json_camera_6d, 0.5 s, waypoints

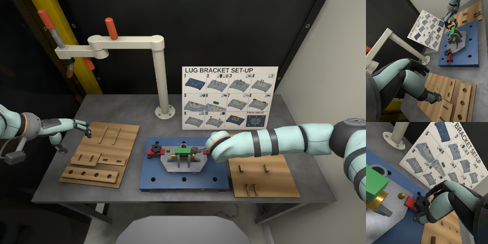R 118 103 673, 0 62 78, 22 -76 61, 35, tips 13 6 104, 13 72 105, 5 37 62. L -316 59 500, 1 63 78, -64 60 -48, 60, tips 13 -3 104, 20 -75 105, 5 -76 105. Base. Head 0 50. Camera 690, 0 -62 -78
{"right": {"position": [0.118, 0.103, 0.673], "rotation": [-0.976, -0.169, 0.138, 0.219, -0.763, 0.608], "gripper": 0.035, "thumb": [0.013, 0.006, 0.104], "index": [0.013, 0.072, 0.105], "middle": [0.005, 0.037, 0.062]}, "left": {"position": [-0.316, 0.059, 0.500], "rotation": [0.766, 0.497, -0.408, -0.643, 0.599, -0.478], "gripper": 0.060, "thumb": [0.013, -0.003, 0.104], "index": [0.020, -0.075, 0.105], "middle": [0.005, -0.076, 0.105]}, "base": [0.000, 0.000, 0.000], "head": [0.002, 0.871]}

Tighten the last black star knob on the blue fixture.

{"right": {"position": [0.118, 0.103, 0.673], "rotation": [-0.734, 0.530, -0.425, -0.679, -0.577, 0.454], "gripper": 0.035, "thumb": [0.013, 0.006, 0.104], "index": [0.013, 0.072, 0.105], "middle": [0.005, 0.037, 0.062]}, "left": {"position": [-0.316, 0.059, 0.499], "rotation": [0.759, 0.507, -0.408, -0.651, 0.593, -0.474], "gripper": 0.060, "thumb": [0.013, -0.003, 0.104], "index": [0.020, -0.076, 0.105], "middle": [0.005, -0.075, 0.105]}, "base": [0.000, 0.000, 0.000], "head": [0.001, 0.871]}
